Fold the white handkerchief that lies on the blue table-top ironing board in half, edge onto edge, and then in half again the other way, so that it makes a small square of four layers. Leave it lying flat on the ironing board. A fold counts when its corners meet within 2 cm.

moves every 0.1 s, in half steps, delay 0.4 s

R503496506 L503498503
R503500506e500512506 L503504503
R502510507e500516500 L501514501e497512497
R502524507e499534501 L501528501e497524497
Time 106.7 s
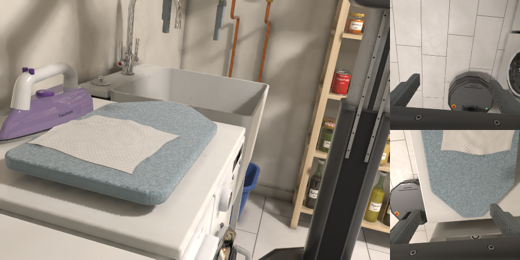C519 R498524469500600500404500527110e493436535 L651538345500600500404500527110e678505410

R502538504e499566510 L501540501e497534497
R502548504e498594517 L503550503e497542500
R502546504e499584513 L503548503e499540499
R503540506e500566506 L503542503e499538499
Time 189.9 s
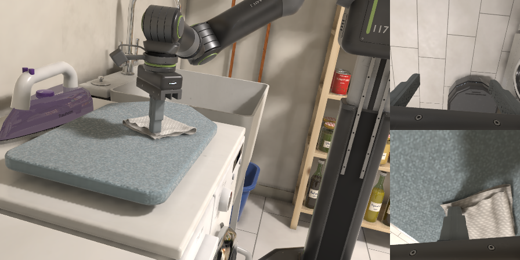C519 R485570436500600500445500584000e503529505 L651568345500600500404500527110e678535410

hold
R503498503
hold
R503494503500500503540
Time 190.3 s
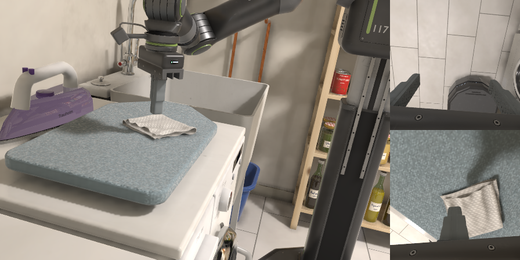C519 R484561438500600500445500584000e500524507 L651568345500600500404500527110e678535410

R504476504500500503540
R507454507500500500540
R513434512500500500540
R523424522500500500540
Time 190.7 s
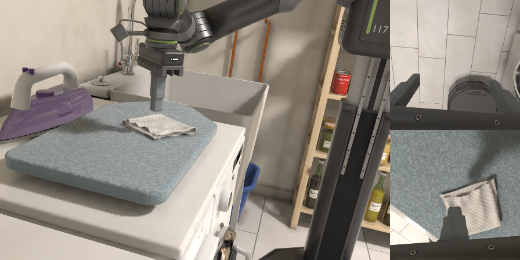C519 R484560438500600500445500584000e500524507 L651568345500600500404500527110e678535410

R532426533500500500540
R538434541500500500540
R536448537499500499540
R531464532500500497540
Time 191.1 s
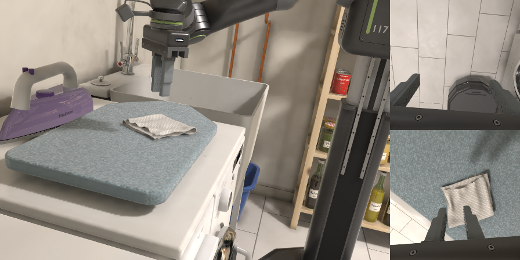C519 R487547440499600500445500584041e496516509 L651568345500600500404500527110e678535410

R518482519
R507494507
hold
hold
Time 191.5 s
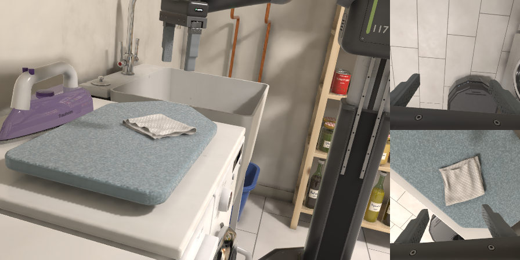C519 R494536448499600500445500584098e491502518 L651568345500600500404500527110e678535410

hold
hold
hold
hold
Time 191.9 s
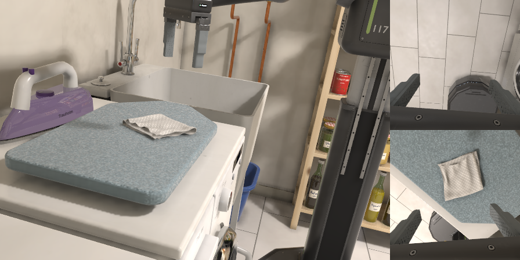C519 R495535448500600500445500584110e491501519 L651568345500600500404500527110e678535410

hold
hold
hold
hold
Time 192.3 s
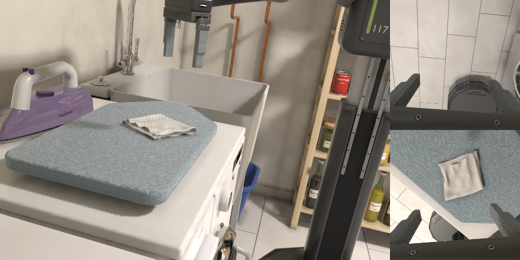C519 R495535448500600500445500584110e491501519 L651568345500600500404500527110e678535410

hold
hold
